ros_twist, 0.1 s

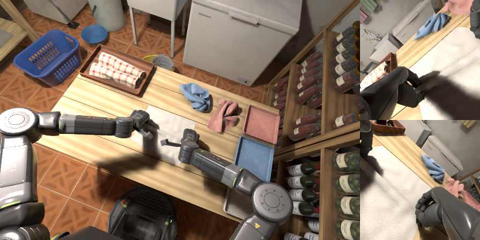R 506 -66 14, -4 0 -100, 100 8 -4, 0, tips 16 43 121, 21 58 124, 4 59 124, -13 58 122, -28 61 110. L 509 159 15, -2 1 -100, -100 7 2, 4, tips 15 -39 123, 21 -57 125, 4 -59 125, -12 -56 122, -28 -58 110. Base. Camera 251 -48 858, 39 5 -92, 34 -93 9

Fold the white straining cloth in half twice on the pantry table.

right_twist: {linear: {x: 0.000, y: 0.000, z: 0.000}, angular: {x: 0.00, y: 0.00, z: 0.00}}
right_gripper: {position: 0.015}
right_thumb: {thumb_x: 0.000, thumb_y: 0.000, thumb_z: 0.000}
right_index: {index_x: 0.000, index_y: 0.000, index_z: 0.000}
right_middle: {middle_x: 0.000, middle_y: 0.000, middle_z: 0.000}
right_ring: {ring_x: 0.000, ring_y: 0.000, ring_z: 0.000}
right_little: {little_x: 0.000, little_y: 0.000, little_z: 0.000}
left_twist: {linear: {x: 0.000, y: 0.000, z: 0.000}, angular: {x: 0.00, y: 0.00, z: 0.00}}
left_gripper: {position: 0.012}
left_thumb: {thumb_x: -0.001, thumb_y: 0.063, thumb_z: 0.006}
left_index: {index_x: 0.003, index_y: -0.035, index_z: 0.004}
left_middle: {middle_x: 0.000, middle_y: -0.026, middle_z: 0.007}
left_ring: {ring_x: 0.000, ring_y: -0.077, ring_z: 0.000}
left_little: {little_x: 0.010, little_y: -0.069, little_z: -0.010}
cmd_vel: {linear: {x: 0.000, y: 0.000}, angular: {z: 0.00}}
